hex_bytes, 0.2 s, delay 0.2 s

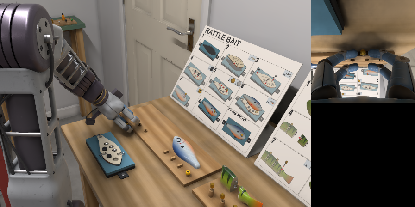R -82 574 865, 55 77 32, -50 0 87, 22, tips 18 -19 131, 18 19 131, -18 19 131, -18 -19 131. Camera 589, 0 50 86, 100 0 0

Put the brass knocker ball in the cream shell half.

800800800800800800E3380083F8008007D08048007C77FE80083F7FE
